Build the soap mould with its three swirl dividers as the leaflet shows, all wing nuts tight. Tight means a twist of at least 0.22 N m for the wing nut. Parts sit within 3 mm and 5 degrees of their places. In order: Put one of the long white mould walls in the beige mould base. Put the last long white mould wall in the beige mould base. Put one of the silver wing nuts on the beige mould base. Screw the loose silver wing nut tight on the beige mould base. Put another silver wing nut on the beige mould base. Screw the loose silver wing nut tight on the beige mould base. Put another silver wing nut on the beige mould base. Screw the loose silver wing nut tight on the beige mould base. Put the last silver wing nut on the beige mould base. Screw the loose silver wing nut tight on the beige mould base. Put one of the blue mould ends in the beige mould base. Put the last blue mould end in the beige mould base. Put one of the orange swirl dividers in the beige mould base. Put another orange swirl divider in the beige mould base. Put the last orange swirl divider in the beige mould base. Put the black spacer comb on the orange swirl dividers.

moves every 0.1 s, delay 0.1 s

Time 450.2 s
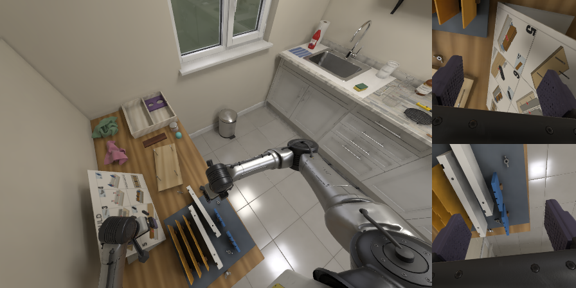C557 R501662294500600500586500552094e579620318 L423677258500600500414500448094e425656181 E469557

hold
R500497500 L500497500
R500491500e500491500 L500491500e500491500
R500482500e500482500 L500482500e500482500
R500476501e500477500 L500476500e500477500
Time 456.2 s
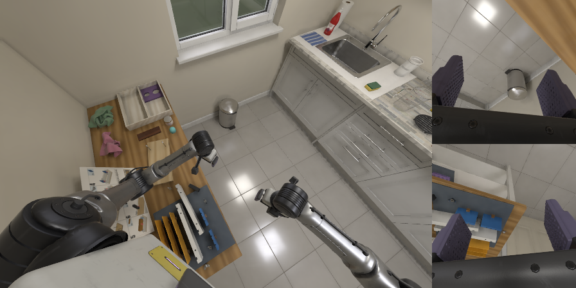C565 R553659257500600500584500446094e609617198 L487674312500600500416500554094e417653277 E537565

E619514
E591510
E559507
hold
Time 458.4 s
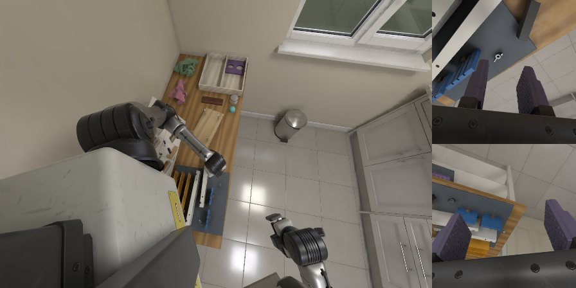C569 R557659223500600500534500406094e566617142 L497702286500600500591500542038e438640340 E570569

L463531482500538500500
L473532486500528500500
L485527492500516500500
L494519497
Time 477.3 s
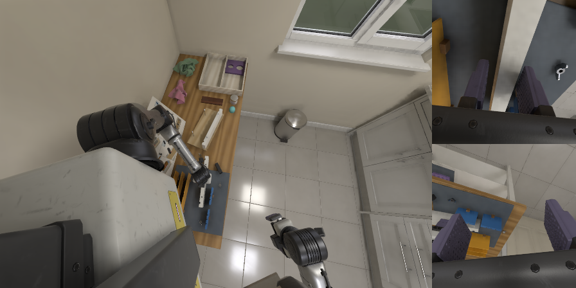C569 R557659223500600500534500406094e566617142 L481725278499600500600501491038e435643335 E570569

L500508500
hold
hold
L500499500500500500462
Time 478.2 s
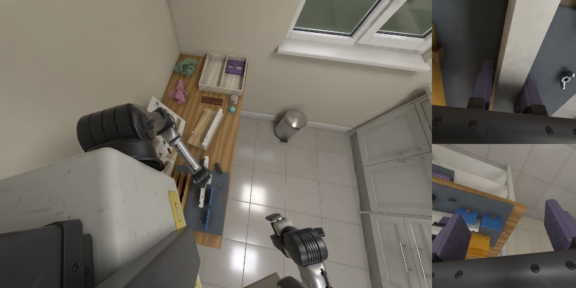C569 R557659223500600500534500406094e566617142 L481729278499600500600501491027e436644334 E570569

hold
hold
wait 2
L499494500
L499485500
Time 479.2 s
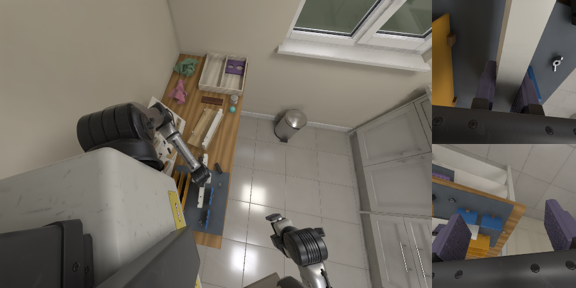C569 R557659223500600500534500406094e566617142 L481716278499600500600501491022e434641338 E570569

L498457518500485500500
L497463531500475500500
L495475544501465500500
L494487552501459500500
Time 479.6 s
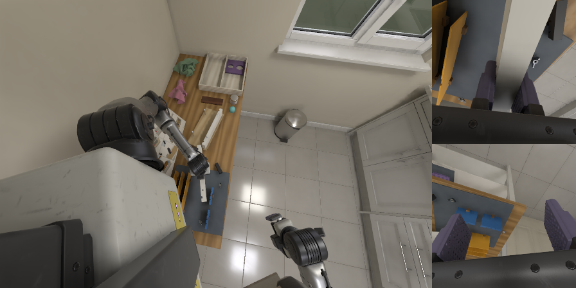C569 R557659223500600500534500406094e566617142 L480699288499600499598501519022e430633346 E570569

L493496556501456500500
L494499557501455500500
L494499557501455500500
L494499557501456500500
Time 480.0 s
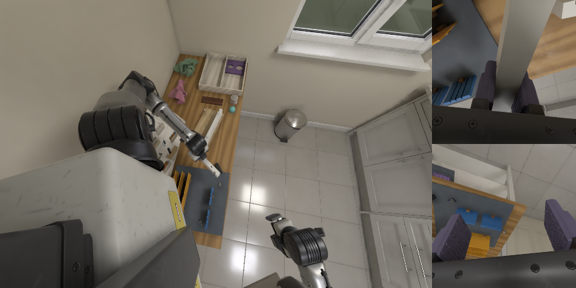C569 R557659223500600500534500406094e566617142 L477697311499600500566501575022e421617356 E570569

L493499558501456500500
L493499557501455500500
L493498557501454500500
L494498557500455500500
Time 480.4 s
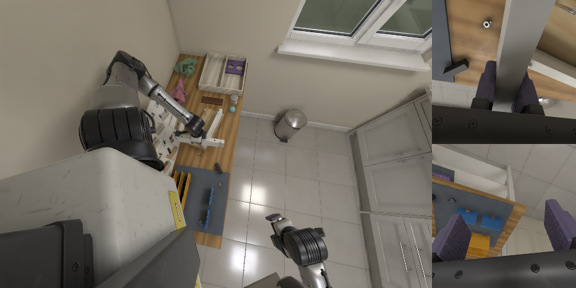C569 R557659223500600500534500406094e566617142 L475697332500600500514500599022e417602362 E570569

L494498557500455500500
L493499557501455500500
L493499556501455500500
L493500555501457499500
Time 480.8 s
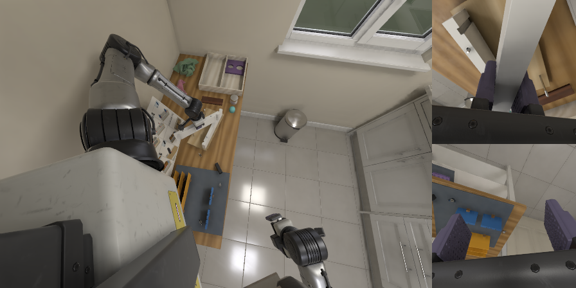C569 R557659223500600500534500406094e566617142 L472697356500600500448500586022e418591366 E570569

L495506547501463499500
L496513536500472500500
L498516519500484500500
L499515508501494500500
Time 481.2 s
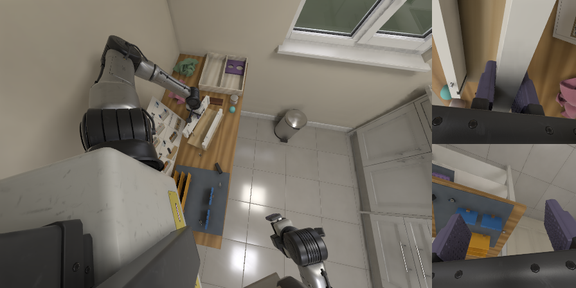C569 R557659223500600500534500406094e566617142 L470701377500600500409500542022e418592366 E570569

L499509501
hold
hold
hold
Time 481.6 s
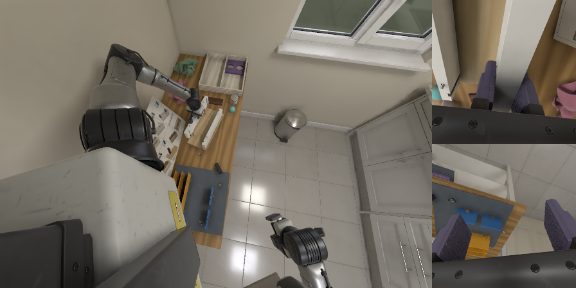C569 R557659223500600500534500406094e566617142 L469705378500600501408500540022e417597364 E570569

L501499500499500500500
L501500501
L502502502500499500500
L502503502
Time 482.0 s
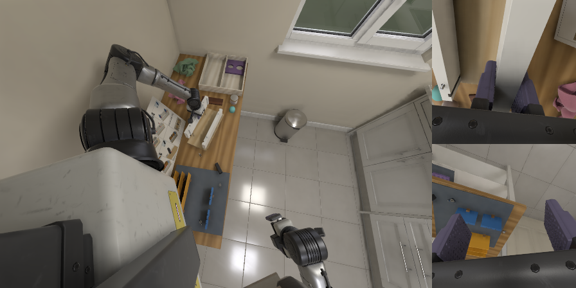C569 R557659223500600500534500406094e566617142 L470705378500600500408500540022e417597364 E570569

L502504501
L501504501
L500504500
L500502500
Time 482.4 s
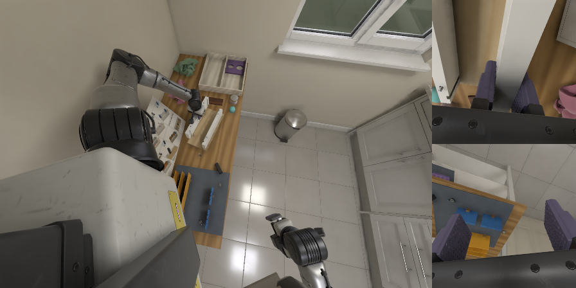C569 R557659223500600500534500406094e566617142 L470707379500600500408500540022e417600363 E570569

L500500500500499500500
hold
hold
L501505500
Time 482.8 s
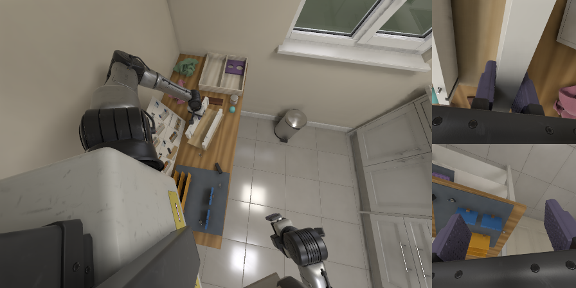C569 R557659223500600500534500406094e566617142 L470708379500600500408500539022e417601363 E570569

L501513500
L500522500
L500528500
L500530500
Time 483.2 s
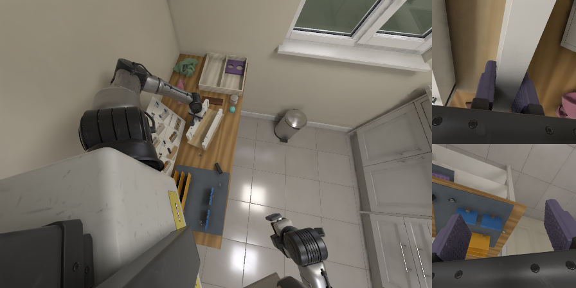C569 R557659223500600500534500406094e566617142 L470713379500600500408500539022e418607360 E570569

L501528500
L501520500
L501511500
hold
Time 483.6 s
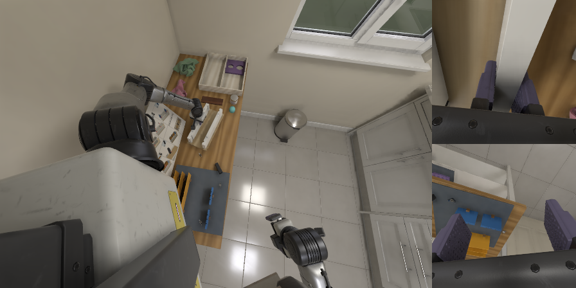C569 R557659223500600500534500406094e566617142 L470726379500600500408500540022e421618355 E570569

L500500500
hold
hold
L500499500500500500500
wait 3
L501500500500500500515
L501500500500500500514
hold
L500500500
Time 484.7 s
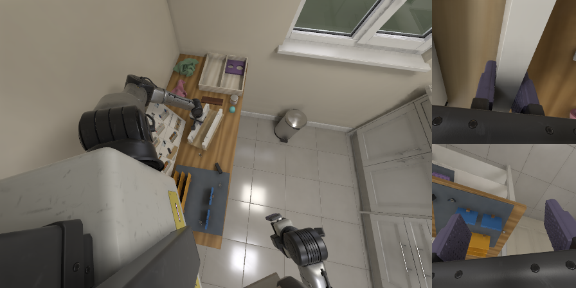C569 R557659223500600500534500406094e566617142 L470726379500600500408500539022e421619354 E570569

hold
hold
hold
L500500500
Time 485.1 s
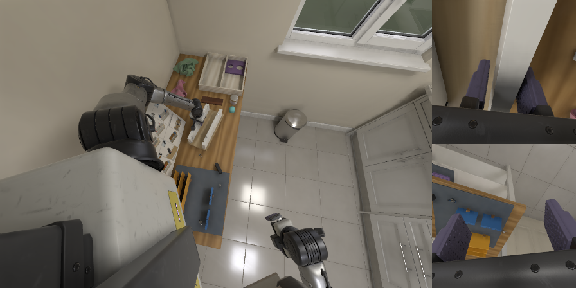C569 R557659223500600500534500406094e566617142 L470726379500600500408500539036e421619354 E570569

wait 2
L500493500
L500485500
L500473499
L500465494500502500500
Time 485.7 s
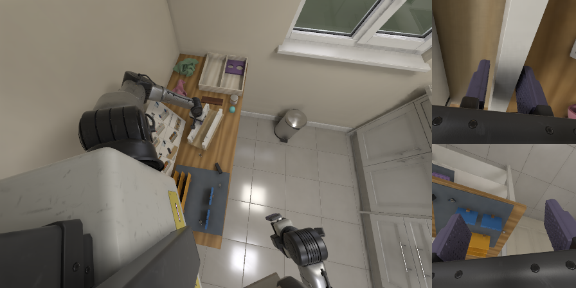C569 R557659223500600500534500406094e566617142 L470723379500600500408500539036e420616356 E570569

L500470480500506500500
L501482464499510500514
L502493449499513500500
L501498443500516500500
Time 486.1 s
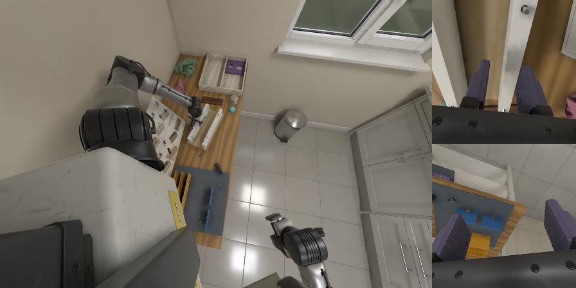C569 R557659223500600500534500406094e566617142 L471711368500600500413500549036e416605360 E570569

L501500440500517500500
L501501439499517500500
L502502440499517500500
L501506444499516500500
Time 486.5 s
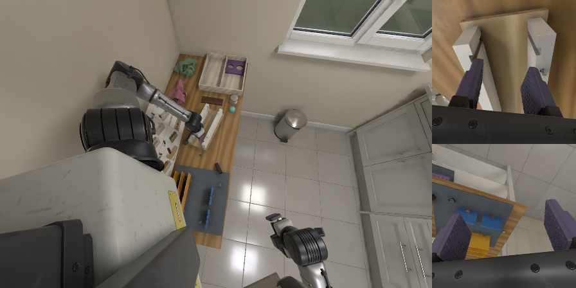C569 R557659223500600500534500406094e566617142 L471711346500600500425500566050e413608358 E570569

L502516452500514500500
L501526461500511500500
L501534473500507500500
L500536486500504500500
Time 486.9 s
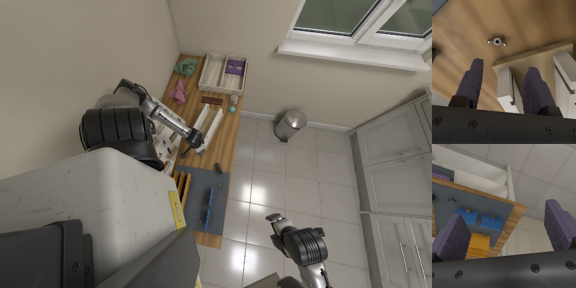C569 R557659223500600500534500406094e566617142 L472719324500600500441500581050e412620349 E570569

L500529494
L500520499
L500510500
hold
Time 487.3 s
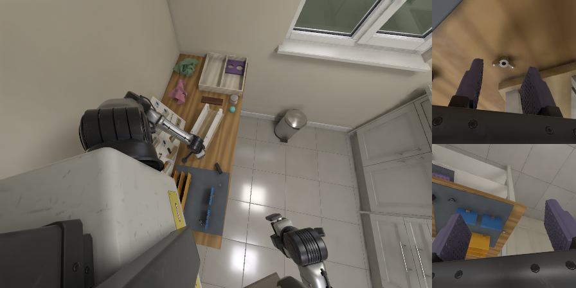C569 R557659223500600500534500406094e566617142 L472730321500600500443500582050e414629342 E570569

hold
L501502501502499497494
L502505502504499494500
L503508501506498491500
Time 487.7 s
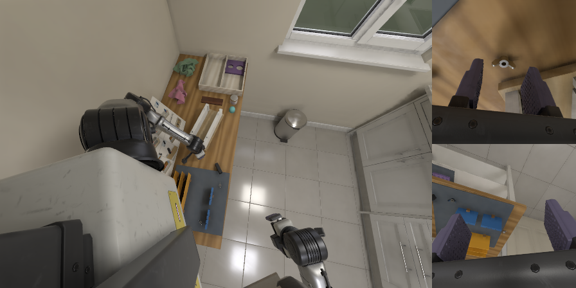C569 R557659223500600500534500406094e566617142 L472731321502600501443500582050e414630341 E570569

L504509502508498489504
L503512501506498491500
L502514501504499495500
L502513501
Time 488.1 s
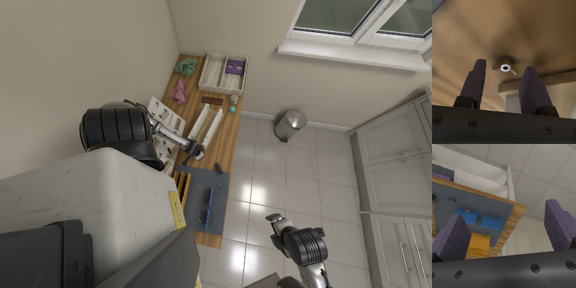C569 R557659223500600500534500406094e566617142 L473736322515598511441500580044e410633335 E570569

L501511500
hold
hold
L500500500
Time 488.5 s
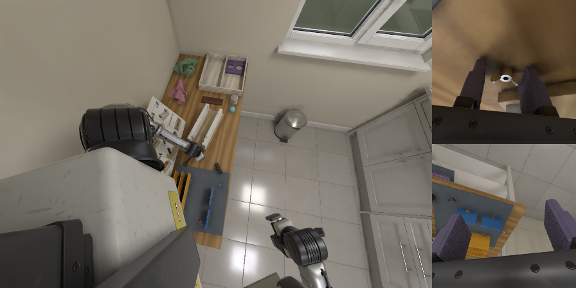C569 R557659223500600500534500406094e566617142 L474739322516598512441500580044e411636332 E570569

L500500500500500500460
L500500500500500500460
L500500500500500500460
hold
L500500500500500500460
hold
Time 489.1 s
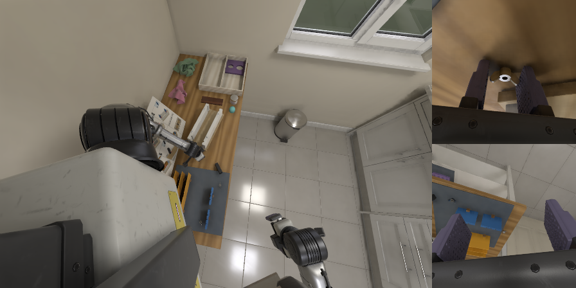C569 R557659223500600500534500406094e566617142 L474739322516598512441500580034e411636332 E570569

hold
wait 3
L500493500
L500484500e496490510
L499471501e493483516
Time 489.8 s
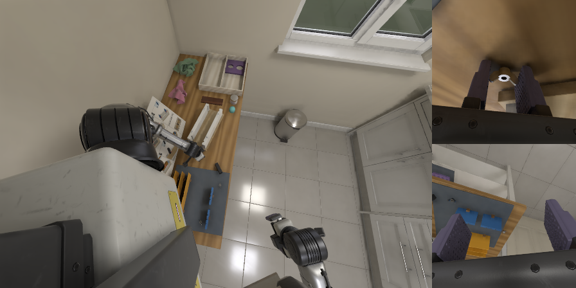C569 R557659223500600500534500406094e566617142 L474738322516598512441500580033e411635332 E570569

L500461501e490477519
L500454502e490473521
L501453505e493470524
L501455515e498466528
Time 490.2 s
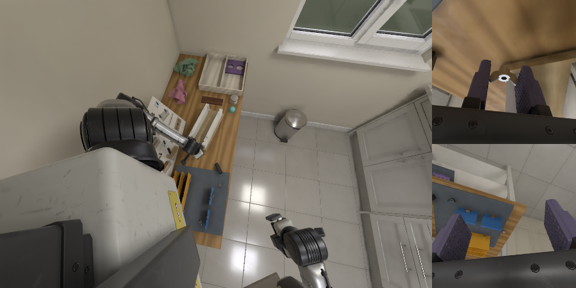C569 R557659223500600500534500406094e566617142 L474726322516598512441500580033e407626340 E570569

L503460527e503461532
L503472541
L505484552500501500500
L505493558
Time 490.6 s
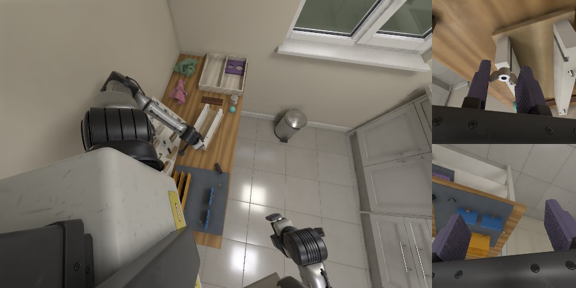C569 R557659223500600500534500406094e566617142 L474707333516598512441500580033e408611353 E570569

L505498560
L505500560500501500500
L505500560
L505499561
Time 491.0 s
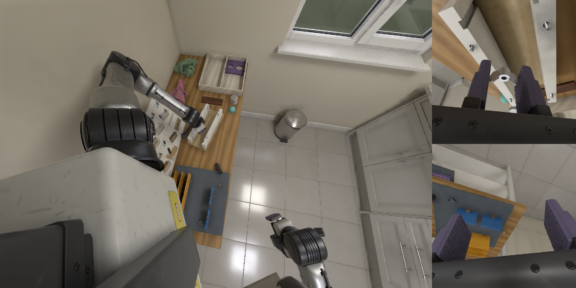C569 R557659223500600500534500406094e566617142 L476706358516598511442500581033e414600362 E570569

L504499560500501500500
L504500559
L504501558
L504507549
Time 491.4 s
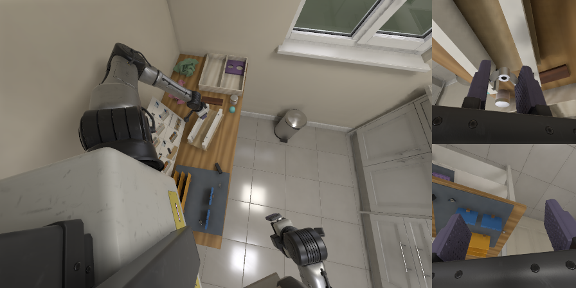C569 R557659223500600500534500406094e566617142 L478705383516598511443500582033e420597365 E570569

L503514537
L502519520
L500517508501501500500
L499511501
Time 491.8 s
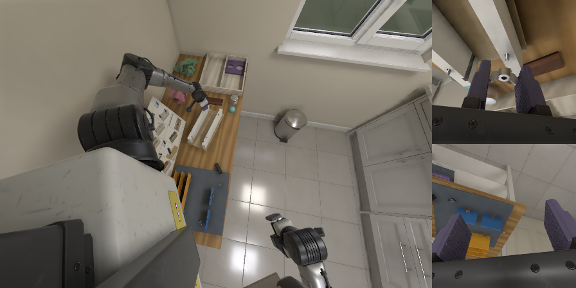C569 R557659223500600500534500406094e566617142 L480710400517598511443501582033e425606363 E570569

hold
hold
hold
L500501500
L500504500
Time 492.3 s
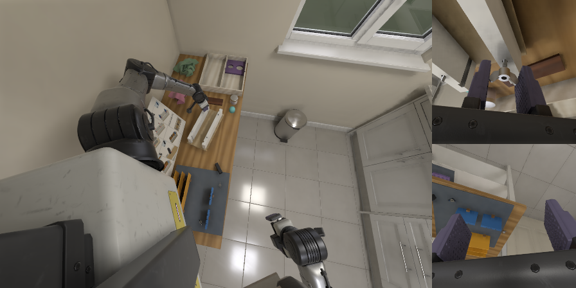C569 R557659223500600500534500406094e566617142 L480713400517598511443500582033e426609362 E570569

L500505500
L500505500
L500504501
L500504500
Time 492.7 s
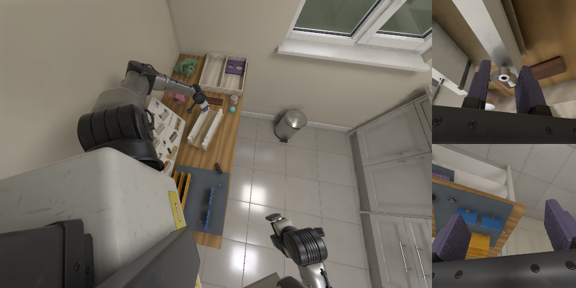C569 R557659223500600500534500406094e566617142 L480714400517598511443500582033e426610362 E570569

L500504500
L500503500
hold
L500503500
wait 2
L500503500500507500500
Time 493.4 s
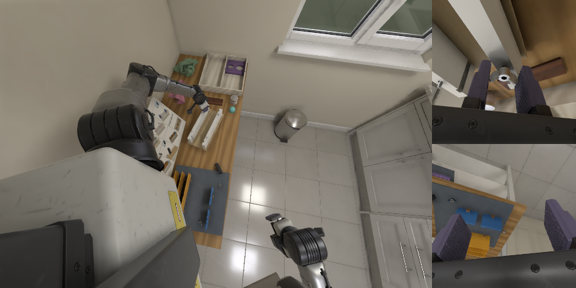C569 R557659223500600500534500406094e566617142 L480716401517598511443500582033e427612361 E570569

L500503500500515500500
L501503500500519500500
L501503499500519500500
L501503499500519500500
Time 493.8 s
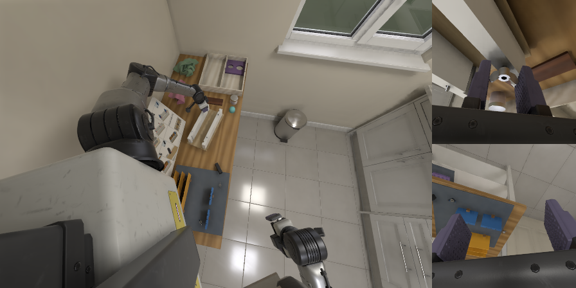C569 R557659223500600500534500406094e566617142 L480716400519598508459500591033e427612361 E570569

L501503500500520500500
L501503500500520500500
L501503500500519500500
L501503499500519500500
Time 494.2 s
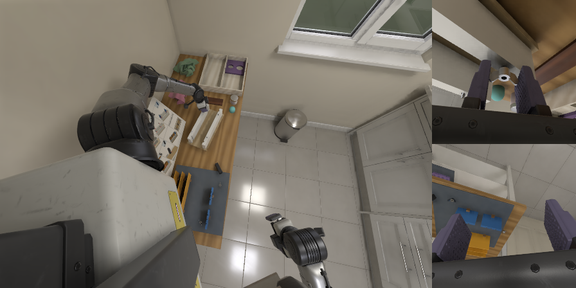C569 R557659223500600500534500406094e566617142 L480716400520598503482500598033e427613361 E570569

L501503499500519500500
L501503499500519500500
L501503499500518500514
L501503500500512500509
